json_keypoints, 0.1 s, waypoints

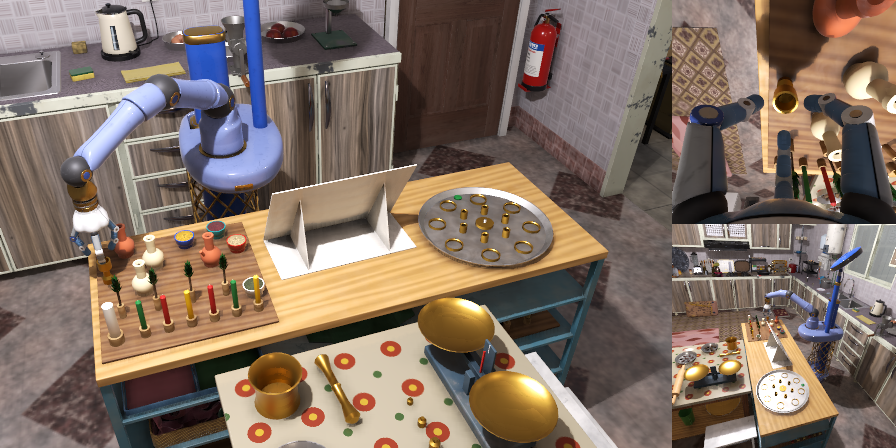R 523 -396 115, 0 0 -100, 38 92 0, 53, tips 0 -35 147, 30 18 146, -30 17 146. Base. Camera 1967 -162 1176, -77 23 -59, 28 96 0
{"arm": {"points": [522.8, -396.0, 234.5, 509.0, -429.5, 114.4, 537.0, -361.7, 114.7], "thumb": [0.0, -35.0, 146.6], "index": [30.2, 17.6, 146.4], "middle": [-29.6, 17.1, 146.4]}, "base": [0.0, 0.0, 0.000]}

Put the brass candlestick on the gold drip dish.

{"arm": {"points": [520.7, -394.9, 218.0, 506.8, -428.7, 97.8, 535.0, -360.3, 98.1], "thumb": [0.0, -35.3, 146.7], "index": [30.2, 18.0, 146.5], "middle": [-30.1, 17.2, 146.5]}, "base": [0.0, -0.3, 0.000]}
